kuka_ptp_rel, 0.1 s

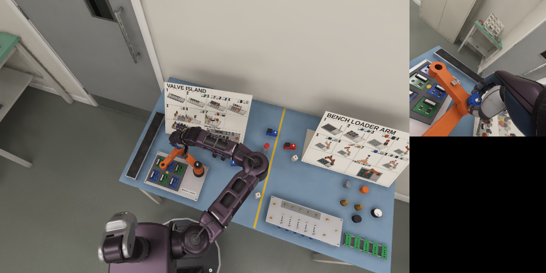R joints 92 50 -101 110 86 -44 3, 486 -83 993, 0 0 -100, 53 85 0, 20, tips 11 21 104, 21 53 106, 5 55 105, -9 36 47, -18 35 43. Torso joints 702. Base. Camera 35 -217 2076, 41 1 -91, -6 -100 -3

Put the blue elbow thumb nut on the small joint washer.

PTP_REL {A1 -0.12, A2 -0.03, A3 0.13, A4 1.31, A5 -4.18, A6 -1.25, A7 6.72}
GRIP(4.9)
